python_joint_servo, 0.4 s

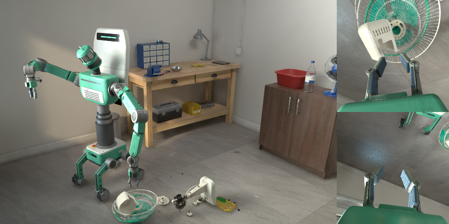R joints 125 43 71 101 -65 -91 54, 484 -258 928, 0 0 -100, -1 100 0, 45. L joints 59 67 40 84 -144 -12 128, 227 603 320, 8 4 -100, -83 56 -4, 36. Torso joints 122. Base. Camera 1522 2043 1594, -72 -61 -33, -64 77 0
right.servo_j([2.179, 0.750, 1.235, 1.768, -1.134, -1.583, 0.941])
right.gripper.move(0.045)
left.servo_j([1.026, 1.167, 0.706, 1.463, -2.507, -0.212, 2.227])
left.gripper.move(0.036)
torso.move(0.122)
base.move(0.000, 0.000, 0.000)

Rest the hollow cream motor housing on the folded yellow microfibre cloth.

left.servo_j([0.815, 1.048, 0.843, 1.244, -2.494, -0.137, 2.315])
